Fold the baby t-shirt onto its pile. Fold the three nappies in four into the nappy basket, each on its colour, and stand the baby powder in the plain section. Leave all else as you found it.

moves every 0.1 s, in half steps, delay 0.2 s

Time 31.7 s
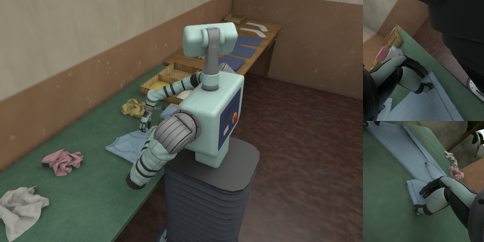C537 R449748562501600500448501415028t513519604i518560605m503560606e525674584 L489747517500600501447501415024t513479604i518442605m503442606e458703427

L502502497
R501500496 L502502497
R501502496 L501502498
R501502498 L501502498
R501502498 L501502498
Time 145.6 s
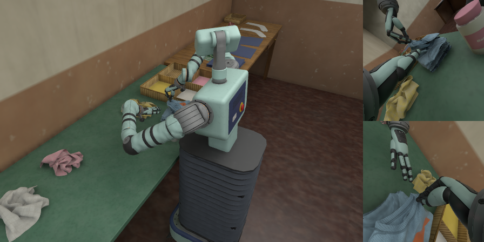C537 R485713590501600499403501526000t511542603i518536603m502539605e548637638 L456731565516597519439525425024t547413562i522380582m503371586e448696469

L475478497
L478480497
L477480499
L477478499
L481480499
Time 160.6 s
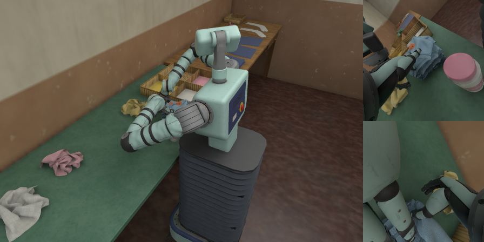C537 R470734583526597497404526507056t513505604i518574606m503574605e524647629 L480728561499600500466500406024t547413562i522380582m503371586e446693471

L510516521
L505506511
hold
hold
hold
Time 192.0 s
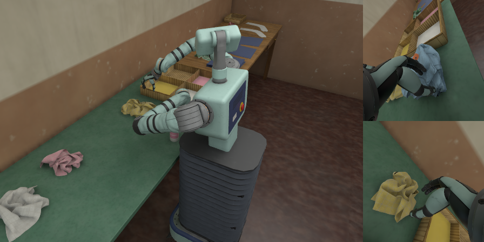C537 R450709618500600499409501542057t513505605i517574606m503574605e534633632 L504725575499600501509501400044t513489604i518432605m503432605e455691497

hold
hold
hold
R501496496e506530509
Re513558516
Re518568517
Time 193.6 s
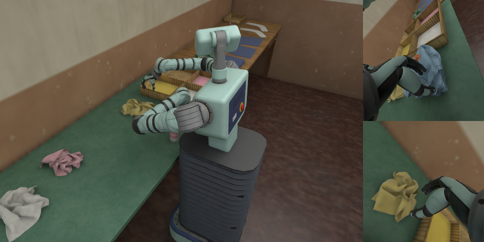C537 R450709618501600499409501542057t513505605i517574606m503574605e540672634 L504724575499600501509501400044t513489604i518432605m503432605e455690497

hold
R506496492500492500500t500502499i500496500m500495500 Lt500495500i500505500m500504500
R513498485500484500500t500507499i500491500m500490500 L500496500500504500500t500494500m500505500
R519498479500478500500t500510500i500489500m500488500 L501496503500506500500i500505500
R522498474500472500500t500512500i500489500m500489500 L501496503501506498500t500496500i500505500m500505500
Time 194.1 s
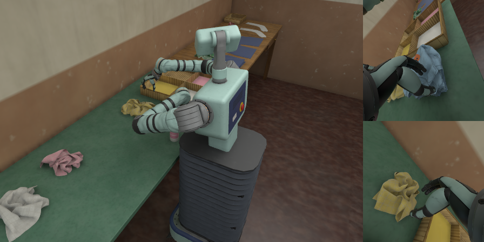C537 R450709617501600499407501538054t513506605i517572606m503572605e541676632 L504724575499600501508501400041t513487604i518434606m503434605e455690497

R524500473500468500500t500507500i500497500m500498500 L501496503501508498500t500498500i500502500m501500500
R525500471500468500500t500499500i500498500m500499500 L501496503500508500500t501489498i500508498m500503499
R524498473500470500500t500502500i500498500m500498500 L502496501500508500500t499500500i500501500m500500501
R522500471500470500500t500507499i500493499m500496499 L502496501500508500500t500491498i500507498m500504499
R522502471500468500500t501519496i500486497m500493498 L500496500500508500500t499503501i500497501m500501501
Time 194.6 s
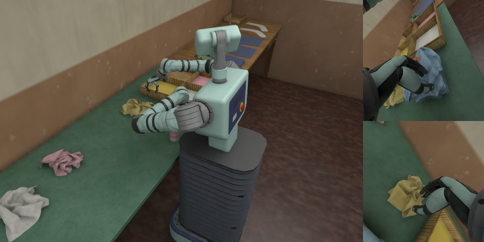C537 R457710610500600500401501512034t513516605i517562606m503562605e547676634 L504724576500600501501501400026t513479604i518442605m503438604e454689497

R521502473498468499500t500501500i500499500m500499500 L500496500500508500500m500501500
R521502473498470499500m500501501 L500498500500508500500i500496501
R522502471500470500500 L502498501500508500500
R522504471500468500500e509512497 L501496503500508500500
R519504472500468500500t500499500 L499496502500508500500
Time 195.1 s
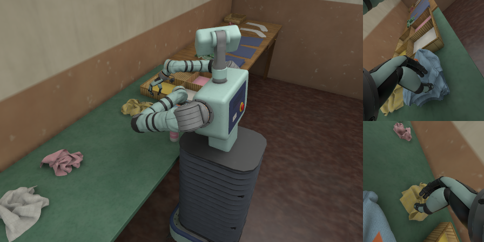C537 R462711603501600500402500482024t513521604i517557605m503559605e552676635 L504724577500600500494500400027t512480605i518440605m503440605e453688497

R519506472498470499500 L499498502500508500500
R519508472498470499500 L499498502500508500500
R521508473500468500500 L499498502500508500500
R521510473500468500500 L499498502500508500500
R518512474500470500500 L500498500500510500500
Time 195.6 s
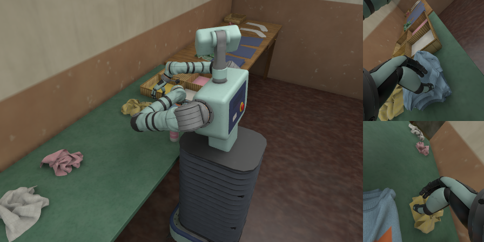C537 R468714596500600500411500454027t513519604i517559605m503559605e555679635 L503724578500600500486500401028t512480605i518440605m503440605e453686498

R518512474500470500500 L500496500500510500500
R519512472500468500500 L500496500501508498500
R518512471499468497500 L500498500501508498500
R516514472499470497500 L500498500500508500500
R517516475500472500500 L500498500502508501500
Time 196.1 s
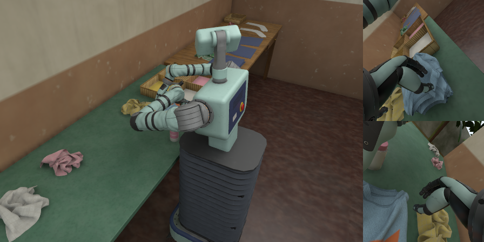C537 R473718590500600500429500429027t513519604i517559605m503559605e555681634 L503724579501600500477500403028t512480605i518440605m503440605e452685498

R515512479500476500500 L500498500500508500500
R509508484500484500500
R504502491500492500500 L501498498500502500500
hold
hold
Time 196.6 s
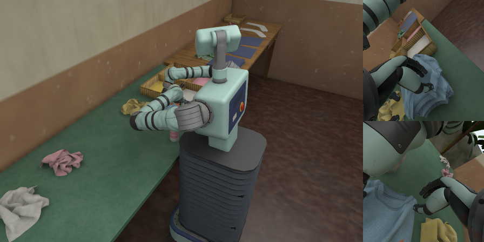C537 R476722585501600500446500416027t513519604i517559605m503559605e554683633 L503724580501600500471500404028t512480605i518440605m503440605e452685498

R501498498
hold
R501502498 L501500498
R499510497 L501506498
R498516499 L501512498502500501500
R500520500 L501514498
R500520500 L503516499
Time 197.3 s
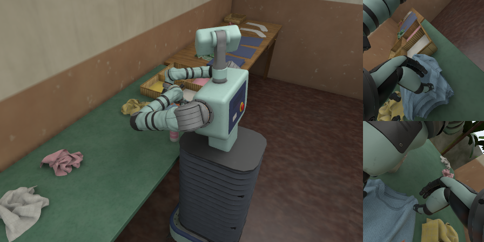C537 R476723585501600500446500416027t513519604i517559605m503559605e554684632 L503725580501600500471500404028t512480605i518440605m503440605e452685498

R501520498 L503516499
R502522501 L503516499
R501520503503500499500 L502514501
R502514501 L500510500502500501500
R501510498 L499508497
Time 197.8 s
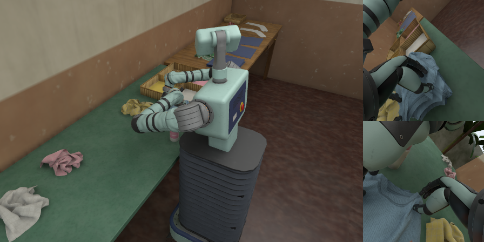C537 R476730585501600500446500416027t513519604i517559605m503559605e554688631 L504730580500600500471500404028t512481605i518440605m503440605e454688497

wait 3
Rt499500500
hold
R501500498 L501500498m500501500
hold
hold
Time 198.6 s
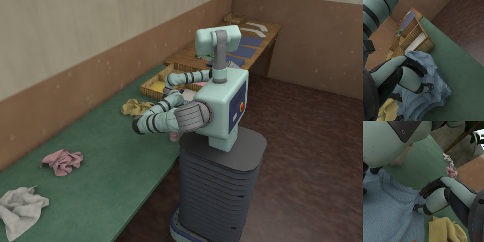C537 R476732586501600501446501416027t513519604i517559605m503559605e555689630 L503732581500600501471501404028t512481605i518440605m503440605e454690497

hold
R499500497 Lm500500501
Rt500499501 L501500496
hold
Li501500500
hold
hold
R501500498t501500500
hold
hold
Rt501500499 Li499500500m501501500
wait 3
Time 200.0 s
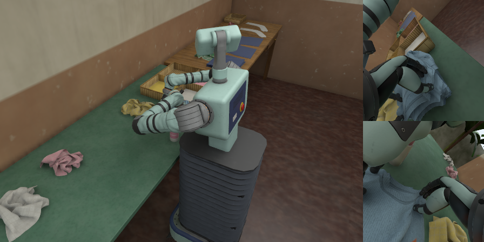C537 R476733586501600501446501416027t513519605i517559605m503559605e554689630 L504732581500600501471501404028t512481605i518440605m504440606e454690497

hold
Rt500504501i500495500m500495500 Lt501494500i500505500m499505500
hold
R501500498i501494500m500495500 Lm499505500
Rt500506500i501494500m500494500 Lt500495500i500505500m500505500
Rt500507500i500494500m500494500 Lt500495500i500505500m500505500
Rt500507500i500494500m500494500 Li500505500m500505500
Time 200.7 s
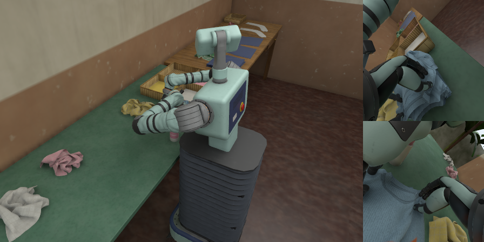C537 R476733586501600501446501416021t512521605i518554606m503555605e555689630 L504733581500600501471501404018t513475605i517444605m503445605e454690497

Rt501508499i500494499m500494499 Lt500495500i500506500m500505500
Rt501509499i500494500m500494500 Lt500495500i500506500m500505500
Rt501509499i500494500m500494500 Lt500495500i500506500m500505500
R499498497t501505499i500494499m500494499 L501500498t500495500i500507500m500506500
Rt501502499i500493498m500493499 Lt500495500i500507500m500506500
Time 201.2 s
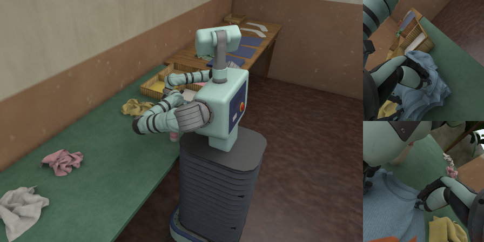C537 R476733586501600501446502416007t512526605i518546606m503547606e555689630 L504733581500600501471501404004t513469605i517452606m503453606e455690497

R502500497m500493499 Lt500495500i500507499m500506500
R502500497t500506499i499499500m501498499 Lt500494500i500507498m500506500
R501500498t501511498i499497499m501498498 Lt500495499i500504499m500502499
Rt501515496i499494498m501497497 L499500497t500490497i499507498m501503498
Rm500495497 Lt501485495i499510496m501505497
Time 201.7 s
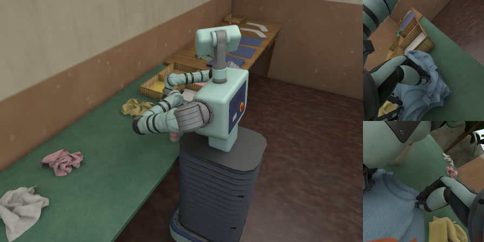C537 R476733586501600501446501416003t512527605i518542605m503543606e555689630 L504733581500600501471501404000t513465606i518458606m503460606e455690497

Rt501513496
Rt501513496i499494497
L501500498
hold
hold
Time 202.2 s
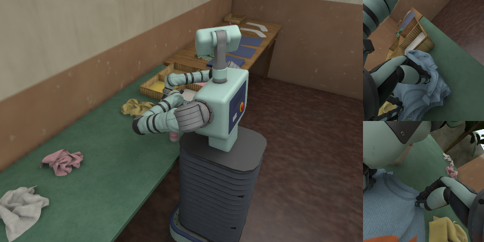C537 R476733586501600501446501416000t512530605i518541605m503543606e555689630 L503733581500600501471501404000t512462605i519458605m504462605e455690497

hold
hold
hold
hold
L502500497
hold
hold
hold
R501500498
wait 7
R501496498 L501494498
R501490498t502519492i498488495m501492496 L501488498t502480492i497513494m500506497
R501484498t504528487i497482492m502489495 L502482497t504471486i496519490m501509495
R501478498499500502500t504530485i497481490m502489494 L504478498t505469483i496521488m501510494
R501476498t504531485i497481490m501489494 L503478499i496521488
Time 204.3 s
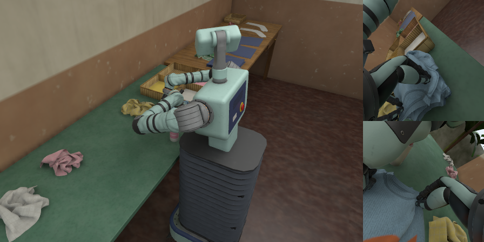C537 R476732586501600501446501416000t512531605i518542605m503543606e555689630 L504732581500600501471501404000t512462605i519459605m503462605e455690497

R501476498i497482490m499488493 L501478498t505472485m502510494
R503476499 L501476498
R503476499m502486493 L500476500
R501480498 L501480498i496519489
R501486498 L503486499t501504501i499498501m500496500
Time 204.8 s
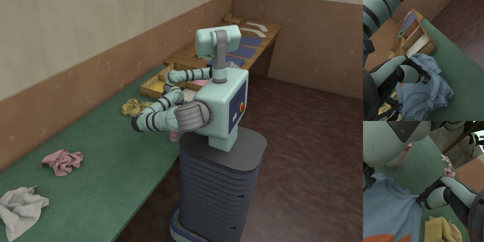C537 R476727586500600500446501416000t512536604i517535603m504545607e555686632 L504727581500600501471501404000t512458604i518461605m503462605e453687498

Lt501505501
L502496497
hold
Lt502496498i499507498m500501500
Lt502493497i499508497m500502499
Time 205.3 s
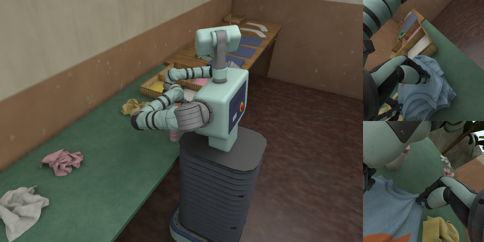C537 R476724587500600500446500416000t510536604i517534603m504546608e555684632 L504724581500600501471501404000t512460604i518456606m503460605e453685499

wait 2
Lt502492497i499508497
Lt502491496i499509496
Lt502492497i498508497m501502499
Lt502495498i498506498m501501499
Lt503491496i498508496m501503498
Lt502496498i499506497m500501499
hold
Lt502494498i499505498m500502499
Lt503488495i499508496m501503498
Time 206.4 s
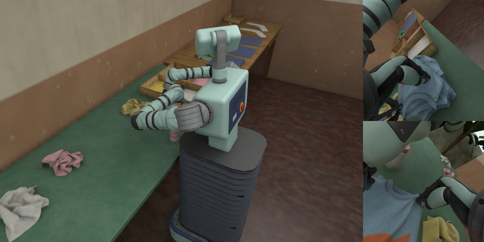C537 R476724587500600500446500416000t510536603i517534603m504546608e555684632 L504724581500600501471501404000t511460603i518460605m504460604e453685499

hold
Lt503492497i499506498m500502499
Lt502494498i499504498
Lt503489495i499509496m500504498
Lt503490495i499508496
Lt503487494i498510496m501505498
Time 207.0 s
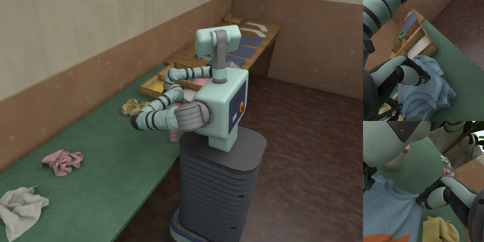C537 R476724587500600500446500416000t510536603i517534602m504546608e555684632 L504724581500600501471501404000t511459603i518460605m503459604e453685499

Lt501500500i498501500m500501500
Lt504482490i497513493m501507496
Lt501500500i499502499m500501500
Lt502499500i499502499
Lt504481490i498513493m500507496
Lt504483492i498512494m501506496
Lt503486494i498510496m501505497
Lt503486493i498510495m501506497
Lt503486493m500506497
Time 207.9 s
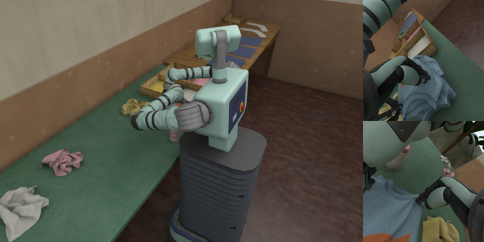C537 R476724587500600500446500416000t510536603i517534602m504546608e555684632 L504724581500600501471501404000t511457602i518461604m503459605e453685499

Lt501503501i498499500m499500500
Lt500504501
hold
Lt503484492i497512494m501506496
Lt504480490i498515493m501508496
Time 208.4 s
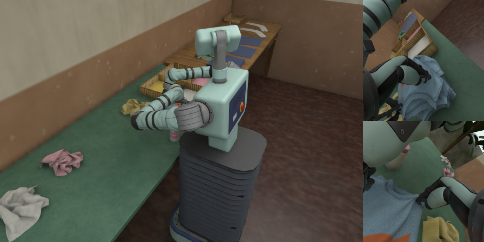C537 R476724587500600500446500416000t510536603i517534602m504546608e555684632 L504724581500600501471501404000t512458603i519460605m503459605e453685499

Lt505479489i498516492
L499498497t504485492i498511495m501505497
L499502497t503505500i500494501m500493500
L499508497t502525503i501482502m501482501
L499512494t502529503i501475501m499478501
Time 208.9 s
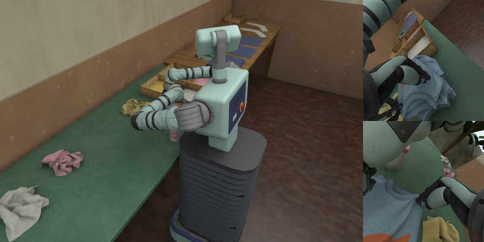C537 R476724587500600500446500416000t510536603i517534602m504546608e555684632 L504725581500600501471501404000t511456602i518460605m503459605e453685499

L499514494500502500500i500477501
L499512494t501516500i499486499m501489500
L498512496
L498514496
L499514497
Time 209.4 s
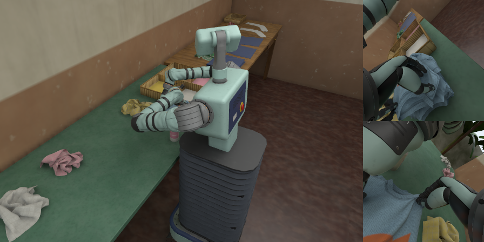C537 R476724587500600500446500416000t510536603i517534602m504546608e555684632 L503729581500600501470501405036t513485605i518436605m503436606e453687498

L499508497
L499504497
hold
hold
hold
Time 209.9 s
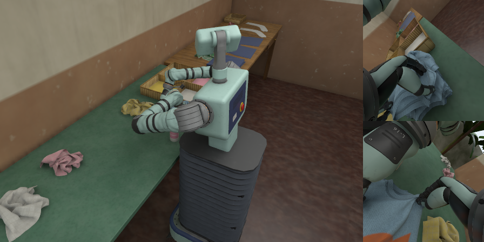C537 R476724587500600500446500416000t510536603i517534602m504546608e555684632 L503732581500600501470501405040t513487604i517434605m504434605e454689497

hold
L502500497i501501501m499501500
hold
L501500498
hold
L499502497
hold
Li500500499
hold
Li499499499m501500500
hold
Lm501499500
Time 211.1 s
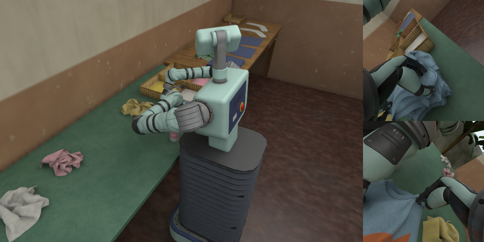C537 R476724587500600500446500416000t510536603i517534602m504546608e555684632 L503732581500600501470501405039t513487604i518435605m503435605e454689497

L501502496
hold
Li500500501m500500501
R501496498
Lm499500501
L501502498497500501500
hold
L499502497
Li500501500m500500501
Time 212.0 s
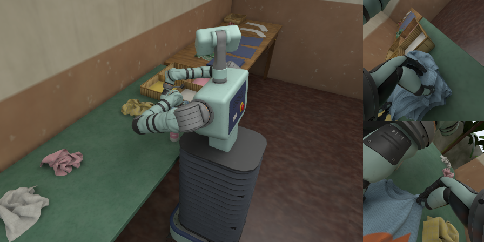C537 R476724587500600500446500416000t510536603i517534602m504546608e555684633 L503732581500600501470501405040t513487604i517435606m503435605e454689497

Lt500495500i500506500m500505500
hold
Li500506500m500505500
Lt500496500i500507499m500505500
Li500507499m500505500
Lt500497500m500505500
Lt500497500i500505500m500505500
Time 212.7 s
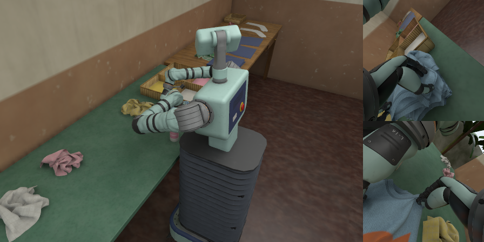C537 R476724587500600500446500416000t510536603i517534602m504546608e555684633 L503732581500600501470501405030t513482604i517440606m503438605e454689497

Lt500497500m500505500
Lt500496500i500504500m500505500
Li500505500m500505500
Lt500496500i500505500m500505500
Lt500496500i500505500m500505500
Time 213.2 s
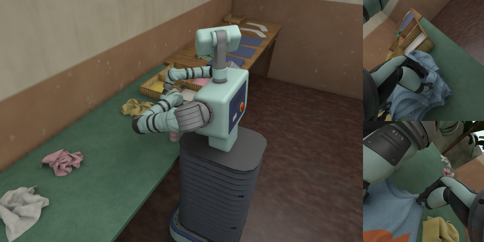C537 R476724587500600500446500416000t510536603i517534602m504546608e555684633 L503732581500600500470500405020t513478604i517447605m503443605e454689497

Li500506500m500505500
Lt499496500i500506500m500505500
Lt499496500i500506500m500505500
Lt500496500i500507499m500505500
L501504496t500495500i500507498m500506500
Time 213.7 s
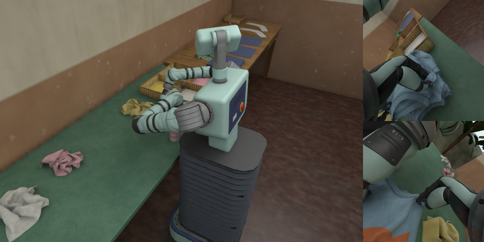C537 R476724587500600500446500416000t510536603i517534602m504546608e555684633 L503732581500600500470500405010t513473604i517453606m503449605e454689497

Lt500495500m500501500
L499502494t500494500i500504499
Lt500496499m501503499
Lt501492497i500505498m501505498
Lt501488496i499509497m501507498
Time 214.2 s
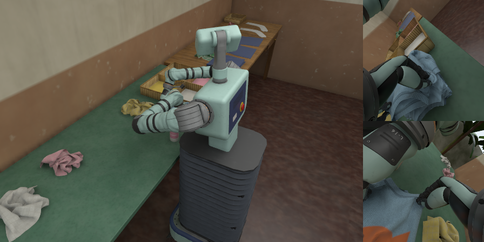C537 R476724587500600500446500416000t510536603i517534602m504546608e555684632 L503732581500600500470500405004t512471605i518459605m503450606e454689497

Lt501488496
hold
L501496498t501486495i498509496m500503499
L501494498t502477491i497514493m500505498
L501492498t504469485i496520489m500508496
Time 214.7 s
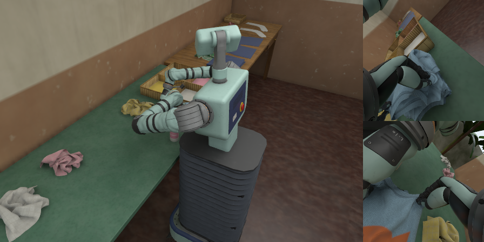C537 R476724587500600500446500416000t510536603i517534602m504546608e555684633 L503733581500600500470500405000t513470605i518460605m504456604e454689497

L501488498
L503482499
L503478499t504469484
L503478499501498498500m501506497
L503478499
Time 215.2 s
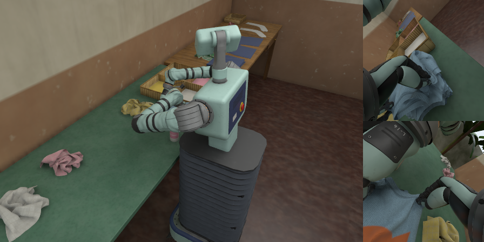C537 R476724587500600500446500416000t510536603i517534602m504546608e555684633 L503731581500600500470500405000t513469605i518460605m503459603e454688498

L503478499
L501482498
L501486498
hold
L501496498
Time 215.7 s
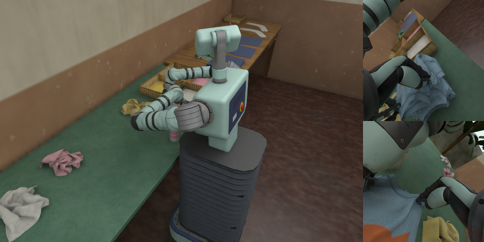C537 R476724587500600500446500416000t510536603i517534602m504546608e555684633 L504725581501600500471500404000t513469605i518460605m505459604e453685499

hold
hold
R501488498 L503488499
R502480504 L503480502502500501500
R504472508 L505470506
R505466511 L509464508
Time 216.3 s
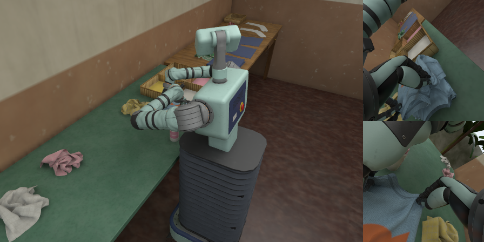C537 R476723587500600500446500416000t510536603i517534602m504546608e555684633 L504724582500600500471500404000t513469605i519460605m505459604e453685499

R505464513 L508464510
R505466513 L508464513
R505468513 L508464513
R506468516 L507464515
R508470517 L507468515
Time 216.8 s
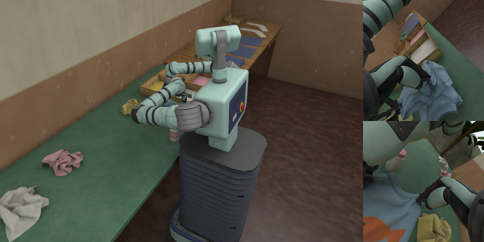C537 R477715591500600500446500416000t510536603i517534602m504546608e556678635 L506715586500600501471501404000t513469605i519460605m505459604e453679504

R508472517 L509470516
R506474519 L509472518
R507474522 L509472518
R509474523 L509472518
R509476523 L511472520502500501500
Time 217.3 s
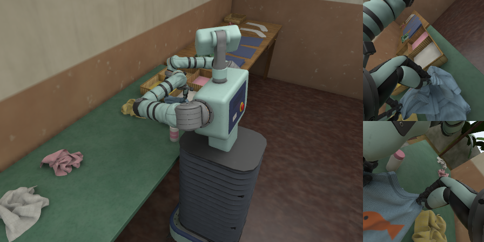C537 R479708597500600500446500416000t510536603i517534602m504546608e558672637 L508707591500600501471501404000t513469605i518460605m505459604e455673509

R510476524 L510474521
R512476525 L510478524
R512478525 L512478525
R510480524 L512480525
R510484521 L509484518
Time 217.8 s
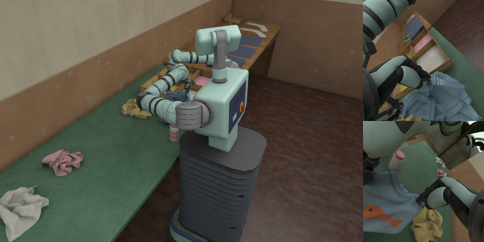C537 R481702604500600500446500416000t510536603i517534602m504546608e562667639 L510701598500600501471501404000t513469605i519460605m505459604e459668515

R507488515 L508490513e511484512
R504492505 L504492505
hold
L501498496500500500500
hold
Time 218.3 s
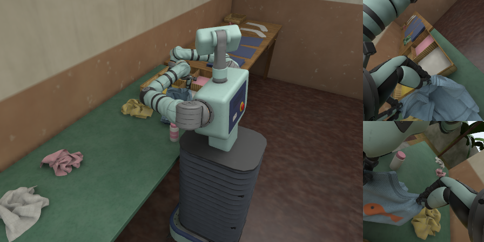C537 R483699609500600500446500416000t510536603i517534602m504546608e565664639 L512698602500600501471501404000t513469605i519460605m505459604e462664519

R501496498
L501496498
hold
hold
hold
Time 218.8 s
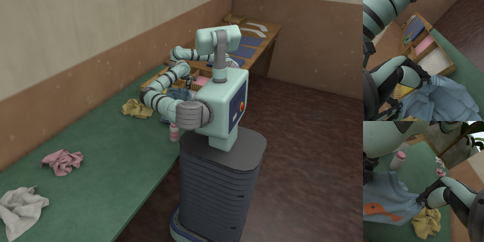C537 R483699609500600500446500416000t510536603i517534602m504546608e565664639 L512699602500600501471501404000t513468605i519460605m505459604e462664519

hold
hold
R501494498 L502494497
R501486498e498494499 L502486497e503486499
R502474497e499478497 L499474497e506470499
R503460495e501464496 L501462496e508456496
